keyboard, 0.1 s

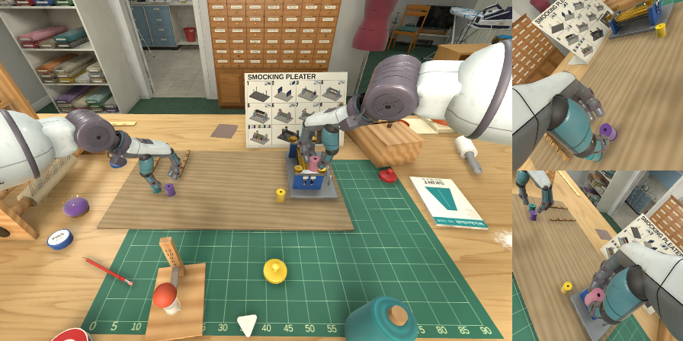R 158 380 478, 1 100 0, -54 0 84, 19, tips 21 38 153, 34 77 155, 9 78 154. L -290 501 533, 0 100 1, -64 0 -77, 34, tips 22 -31 153, 33 -85 155, 9 -85 154. Base. Head 0 41. Camera 585, 0 66 75, 100 0 0

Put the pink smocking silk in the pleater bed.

R> d18 f5 w16 q4 x15
